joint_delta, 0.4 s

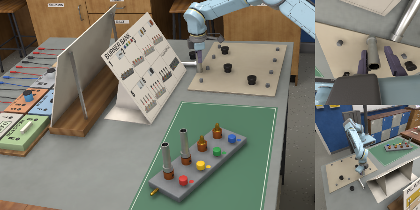R joints 40 60 36 63 -56 80 -52, 663 -266 70, 0 0 -100, 42 -91 0, 36. Torso joints 518. Base. Camera 261 1320 860, 31 -80 -52, -95 -30 -11

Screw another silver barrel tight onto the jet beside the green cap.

R498504499498500496500500
